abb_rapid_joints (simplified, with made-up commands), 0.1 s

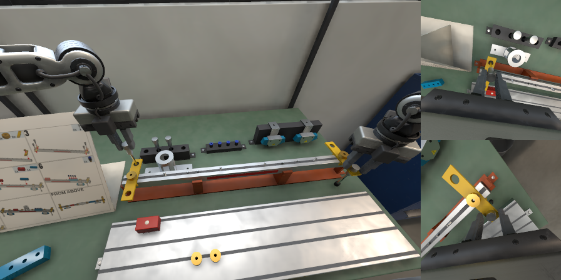R joints 70 92 -82 108 -93 78 46, 338 -460 113, 1 0 -100, -50 -87 0, 33. L joints 103 44 -104 105 -82 83 -121, 437 178 185, 0 0 -100, 0 -100 0, 19. Torso joints 448. Base. Head -7 46. Camera 120 -10 502, 69 -8 -72, -12 -99 0
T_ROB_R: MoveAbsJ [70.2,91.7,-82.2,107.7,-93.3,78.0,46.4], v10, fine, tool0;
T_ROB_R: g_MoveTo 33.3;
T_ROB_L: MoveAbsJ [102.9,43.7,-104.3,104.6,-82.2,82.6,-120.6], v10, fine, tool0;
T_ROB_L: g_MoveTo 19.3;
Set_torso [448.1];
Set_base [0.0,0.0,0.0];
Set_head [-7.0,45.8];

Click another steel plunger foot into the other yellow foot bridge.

T_ROB_L: MoveAbsJ [100.0,43.5,-105.5,104.6,-85.0,80.0,-120.2], v150, fine, tool0;
T_ROB_L: g_MoveTo 0.0;
Set_base [-0.2,0.0,0.0];
